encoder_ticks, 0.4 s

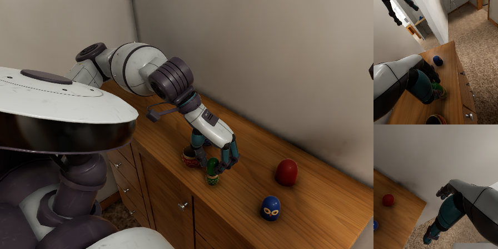R joints 39 113 26 122 -79 71 -138, 587 -369 264, 0 0 -100, 100 0 0, 119, tips 21 -13 152, 30 130 154, 6 130 155. L joints 127 44 -71 139 87 -70 30, 474 -26 82, 0 0 -100, -38 93 0, 22, tips 22 -36 153, 33 -74 154, 9 -81 155. Torso joints 280. Base. Camera 104 -345 608, 52 58 -62, 72 -69 -4
2494,3339,2338,3436,1153,2857,476,119,21,-13,152,30,130,154,6,130,155,3492,2550,1236,3631,3037,1257,2392,22,22,-36,153,33,-74,154,9,-81,155,280,0,0,2048

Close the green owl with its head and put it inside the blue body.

2493,3339,2338,3435,1153,2856,476,119,21,-13,152,30,130,154,6,130,155,3473,2554,1226,3638,3012,1263,2390,7,23,-67,142,31,-63,150,8,-62,146,280,0,0,2048
